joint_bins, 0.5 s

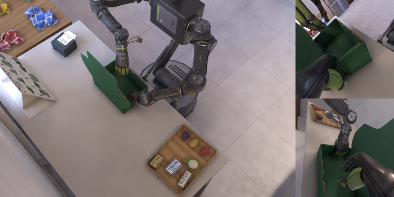R joints 89 28 -87 109 67 -61 38, 459 27 926, 2 2 -100, 67 74 3, 20, tips 15 31 123, 21 64 125, 4 66 125, -13 66 121, -28 68 109. L joints 75 41 -85 74 114 -67 -71, 519 174 804, 2 2 -100, 7 100 3, 3, tips 17 -41 121, 20 -59 124, 5 -59 123, -13 -59 121, -27 -60 108. Torso joints 350. Base. Camera 1149 892 2506, -36 -35 -87, -72 70 1

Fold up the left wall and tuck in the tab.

131 80 124 121 88 81 231 27 128 131 128 128 126 128 128 125 128 128 125 128 128 125 128 128 128 128 128 128 128 128 0 128 128 128 128 128 128 128 128 128 128 128 128 128 128 128 128 128 128 128
